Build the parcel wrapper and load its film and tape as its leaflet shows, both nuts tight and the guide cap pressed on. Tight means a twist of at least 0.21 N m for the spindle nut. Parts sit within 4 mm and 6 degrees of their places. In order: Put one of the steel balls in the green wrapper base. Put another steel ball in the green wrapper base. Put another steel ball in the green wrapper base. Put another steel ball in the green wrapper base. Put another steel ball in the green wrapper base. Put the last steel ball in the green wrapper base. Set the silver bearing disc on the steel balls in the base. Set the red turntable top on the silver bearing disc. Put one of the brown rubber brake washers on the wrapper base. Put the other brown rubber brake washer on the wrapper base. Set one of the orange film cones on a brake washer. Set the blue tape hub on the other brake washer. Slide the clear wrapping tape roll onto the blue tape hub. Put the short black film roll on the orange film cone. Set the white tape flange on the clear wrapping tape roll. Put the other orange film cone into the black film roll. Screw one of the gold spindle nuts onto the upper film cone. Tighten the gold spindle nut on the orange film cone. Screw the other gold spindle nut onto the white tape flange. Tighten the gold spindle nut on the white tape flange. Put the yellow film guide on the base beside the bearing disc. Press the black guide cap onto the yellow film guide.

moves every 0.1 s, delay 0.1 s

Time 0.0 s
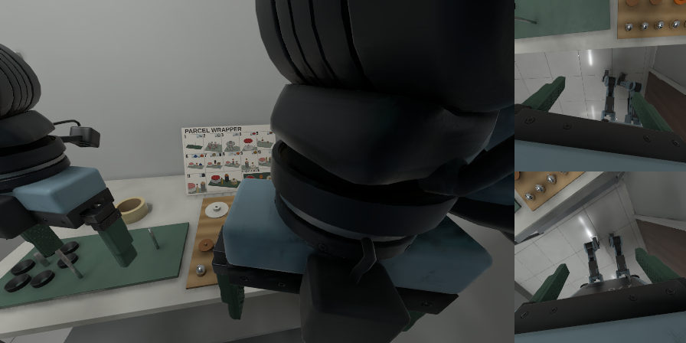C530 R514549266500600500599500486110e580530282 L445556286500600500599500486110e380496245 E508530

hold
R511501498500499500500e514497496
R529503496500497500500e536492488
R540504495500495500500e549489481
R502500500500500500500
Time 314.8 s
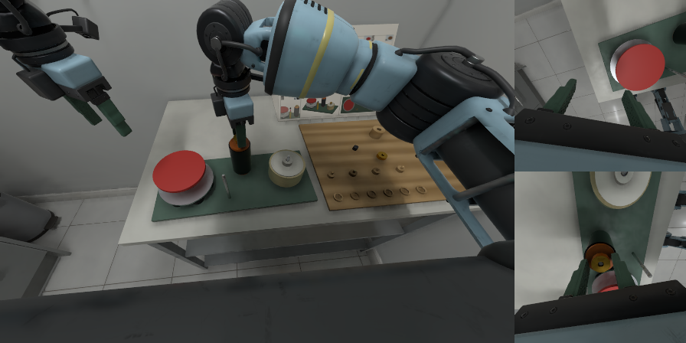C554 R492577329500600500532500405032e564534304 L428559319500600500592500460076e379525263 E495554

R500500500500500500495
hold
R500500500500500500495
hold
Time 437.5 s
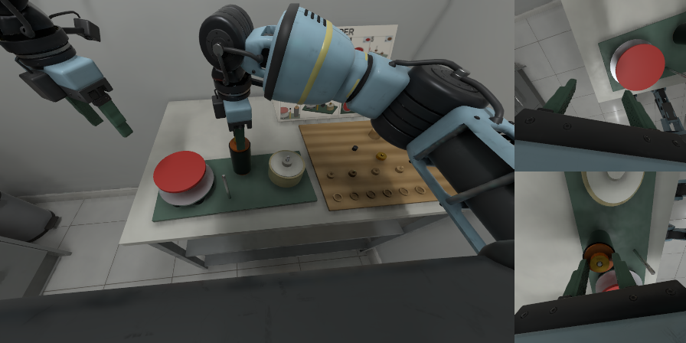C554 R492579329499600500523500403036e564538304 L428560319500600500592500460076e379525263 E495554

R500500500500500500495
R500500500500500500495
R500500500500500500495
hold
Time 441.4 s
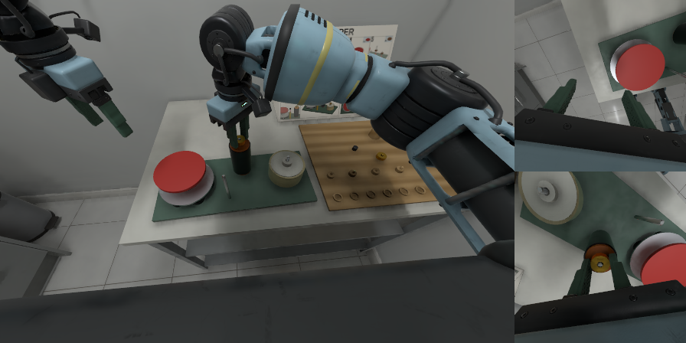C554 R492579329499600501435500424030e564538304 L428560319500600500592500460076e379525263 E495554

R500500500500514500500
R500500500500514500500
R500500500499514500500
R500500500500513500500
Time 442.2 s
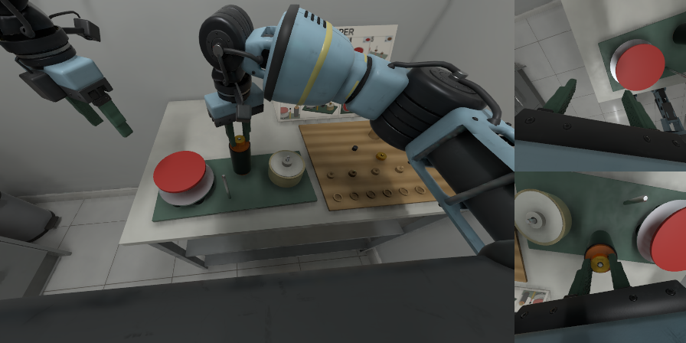C554 R492579329499600501409500459028e564539304 L428560319500600500592500460076e379525263 E495554

R500500500500538500500
R500500500500534501500
R500500500500524500505
R501500500500517500500
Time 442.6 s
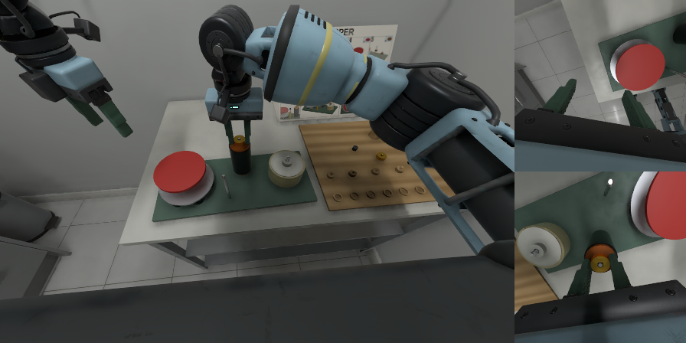C554 R492579329500600501400500504030e564539304 L428560319500600500592500460076e379525263 E495554

R501500500500514500500
R501500500500513500500
R501500501500513500500
R500500501500513500505
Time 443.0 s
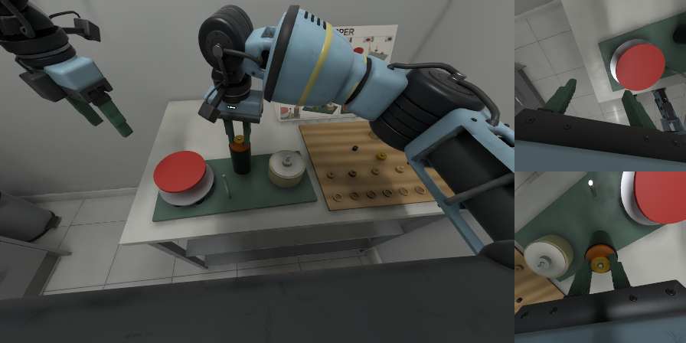C554 R492579329500600501403500524028e564539304 L428560319500600500592500460076e379525263 E495554

R500500500500513500500
R500500499500513500505
R500500499500519500500
R500501500499531500500
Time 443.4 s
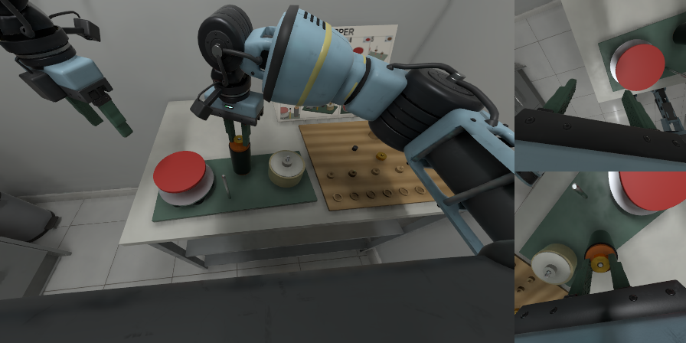C554 R492579328500600501411500545029e564539304 L428560319500600500592500460076e379525263 E495554

R500501500499539500500
R500501500500535500505
R500500500500524500500
R501500500500516500500
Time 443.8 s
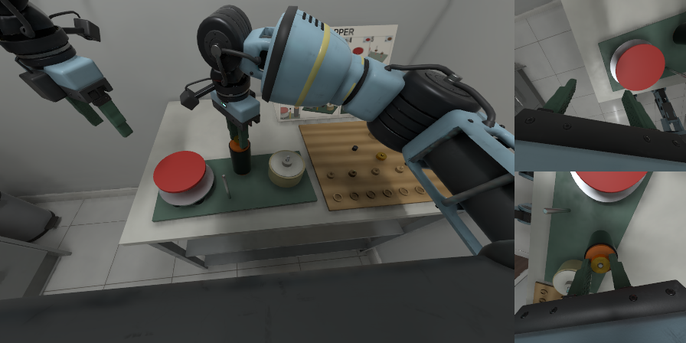C554 R492579329500600501441500581029e563540304 L428560319500600500592500460076e379525263 E495554

R500500500500513500500
R500500500500513500500
R500500499500513500505
R500500500500513500500
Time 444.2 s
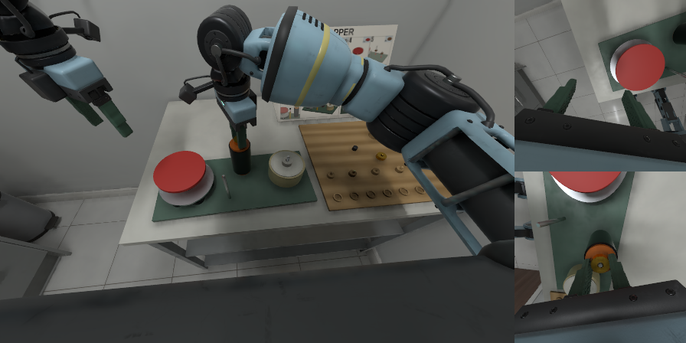C554 R492579329501600501458500591028e563540304 L428560319500600500592500460076e379525263 E495554

R500500500500514500500
R500500500500514500500
R500500500500511500500
hold
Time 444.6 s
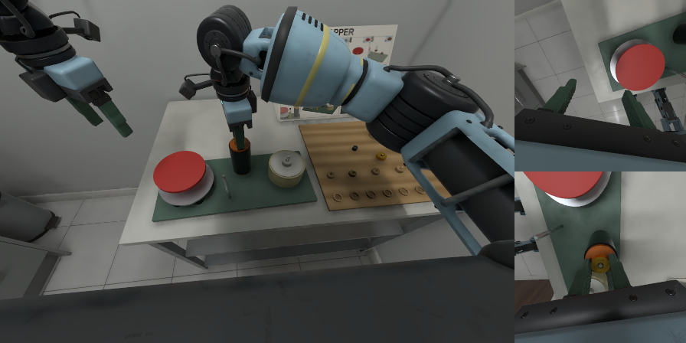C554 R492579329501600500475500597029e563540304 L428560319500600500592500460076e379525263 E495554

R501500500500502500500
hold
hold
R500500499500501500517
hold
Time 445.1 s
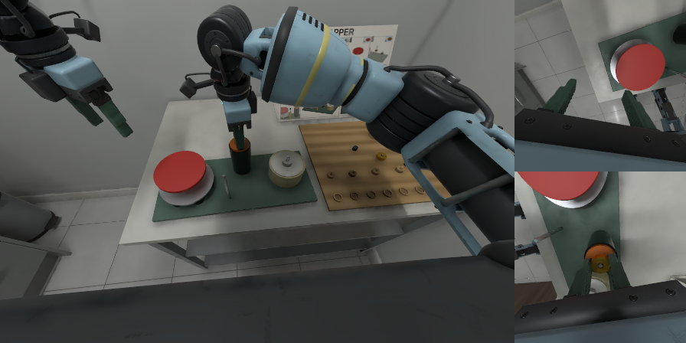C554 R492579329500600501477500597029e563540304 L428560319500600500592500460076e379525263 E495554

hold
hold
hold
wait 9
R500500500500478500496e502492500
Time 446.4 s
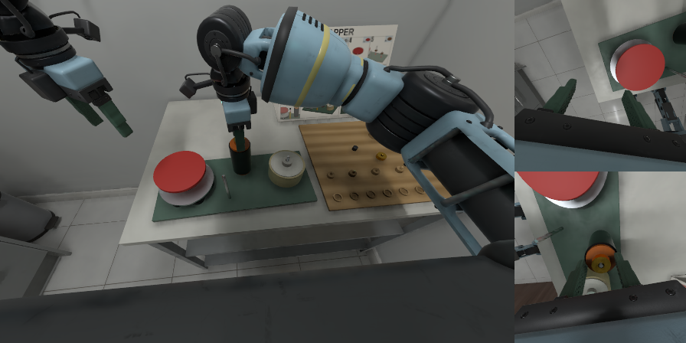C554 R492579328500600500477500597046e563540304 L428560319500600500592500460076e379525263 E495554

R501500501500457500500e502490500
R501500501500449500500
R500501500500448500500
R500501500500448499500
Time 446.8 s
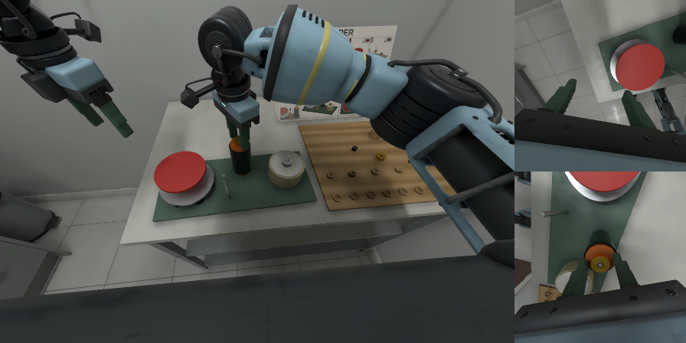C554 R492579329500600501426500567042e564538304 L428560319500600500592500460076e379525263 E495554

R500500500500449499500
R500500500499448500500
R500500500499448500500
R500500500500448500500
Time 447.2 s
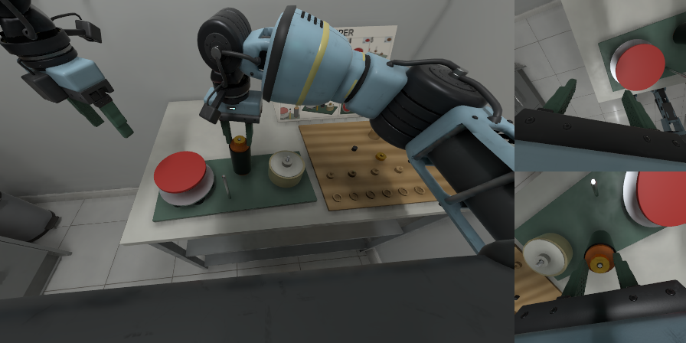C554 R492579329500600500400500496042e564538304 L428560319500600500592500460076e379525263 E495554

R500500500500448500500
R500500500500449500500
R500500500500449500500
R500500500500448500500
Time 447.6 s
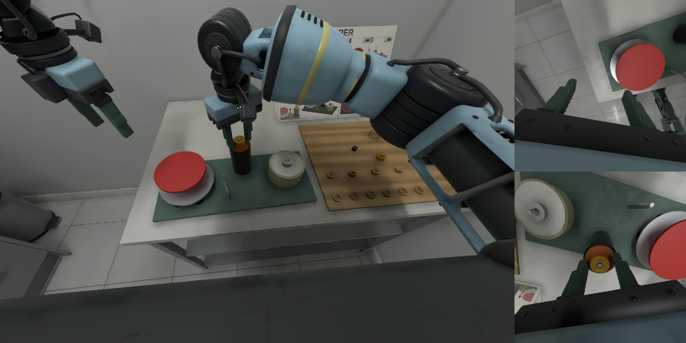C554 R492579329500600500431501427042e564538304 L428560319500600500592500460076e379525263 E495554

R500500501500448500500
R500500500499448500500
R500500500499448500500
R500500500500448500500
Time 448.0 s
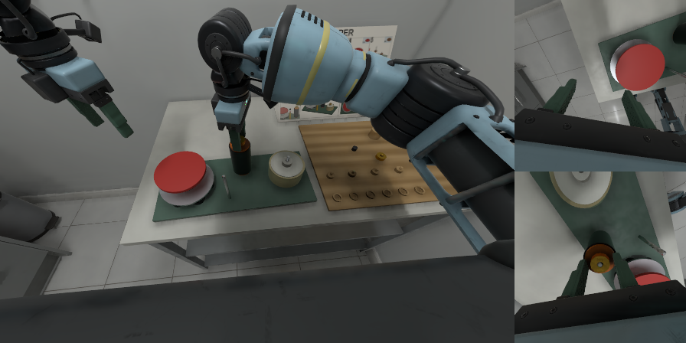C554 R492579329500600500502500400042e564537304 L428560319500600500592500460076e379525263 E495554

R500500500500449500500
R500500500500449500500
R500500500500448500500
R500500500500448500500
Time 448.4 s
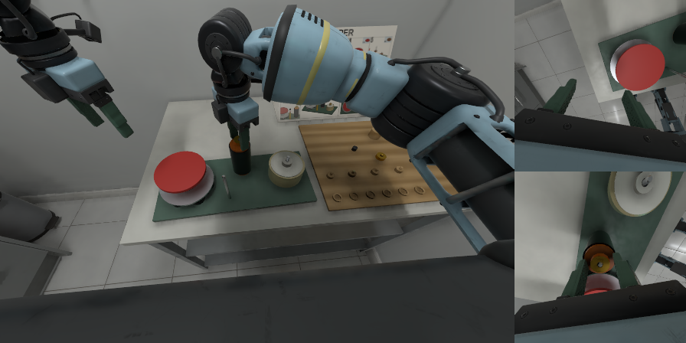C554 R492579329500600500571500430042e564537304 L428560319500600500592500460076e379525263 E495554

R500500500500452500500
R500500500500470500500
R500500500500489500500
hold
